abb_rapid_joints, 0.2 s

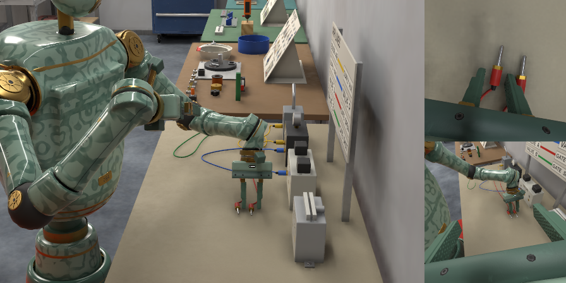R joints 59 36 -18 106 -100 111 -80, 429 -128 390, -14 90 -40, 97 21 13, 110. L joints 29 36 -27 99 87 -101 -7, 478 225 15, 16 -35 -92, -91 -41 0, 31. Torso joints 341. Base. Camera 1093 -1268 851, -41 83 -37, 90 44 0
T_ROB_R: MoveAbsJ [58.9,35.8,-18.1,105.6,-99.6,110.6,-79.9], vmax, fine, tool0;
T_ROB_R: g_MoveTo 110.0;
T_ROB_L: MoveAbsJ [28.6,36.0,-27.2,98.9,86.9,-100.6,-6.7], vmax, fine, tool0;
T_ROB_L: g_MoveTo 30.5;
Set_torso [340.8];
Set_base [0.0,0.0,0.0];

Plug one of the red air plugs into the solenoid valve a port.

T_ROB_L: MoveAbsJ [28.8,35.7,-27.5,98.4,86.8,-100.7,-6.6], vmax, fine, tool0;
T_ROB_L: g_MoveTo 4.2;
Set_base [0.0,-0.1,0.0];
